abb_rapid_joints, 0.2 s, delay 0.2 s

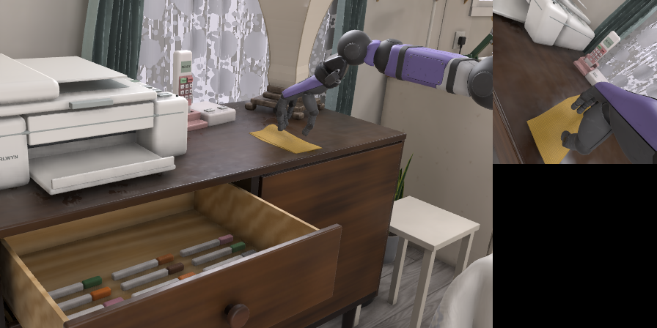R joints 5 17 83 -36 -60 7, 566 70 774, 3 -1 -100, 90 43 3, 45, tips 15 18 122, 21 77 123, 4 78 123, -13 78 120, -28 79 107. Torso joints 501. Base. Camera -305 961 1123, 71 -61 -34, -63 -77 7
MoveAbsJ [4.6,17.2,82.5,-36.1,-59.8,7.0], vmax, fine, tool0;
g_MoveTo 44.8;
Set_thumb [15.0,17.6,121.7];
Set_index [20.9,77.2,123.0];
Set_middle [4.1,77.5,122.6];
Set_ring [-12.5,77.9,119.5];
Set_little [-27.7,79.4,106.9];
Set_torso [500.6];
Set_base [0.0,0.0,0.0];

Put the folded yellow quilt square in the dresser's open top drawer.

MoveAbsJ [-6.3,8.9,94.3,0.3,-63.9,-4.5], vmax, fine, tool0;
g_MoveTo 44.7;
Set_thumb [15.3,17.6,121.8];
Set_index [21.0,77.6,123.0];
Set_middle [4.1,77.7,123.0];
Set_ring [-12.5,78.4,119.5];
Set_little [-27.7,79.5,106.7];
